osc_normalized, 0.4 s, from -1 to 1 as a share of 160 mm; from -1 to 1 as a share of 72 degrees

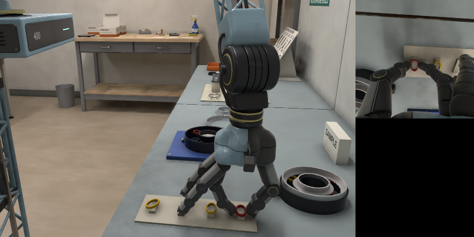R 612 -239 27, 0 0 -100, -99 15 0, 17, tips 0 -22 176, 30 113 167, 0 19 178, -30 116 164. Base. Camera 489 -826 413, 0 95 -32, 100 0 -1

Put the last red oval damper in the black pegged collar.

[-0.025, 0.107, 0.196, 0.000, -0.001, 0.063, 0.97, 0.000, -0.017, 0.004, 0.000, -0.034, 0.019, 0.000, 0.024, 0.008, 0.000, -0.045, 0.027, 0.000, 0.000, 0.000]
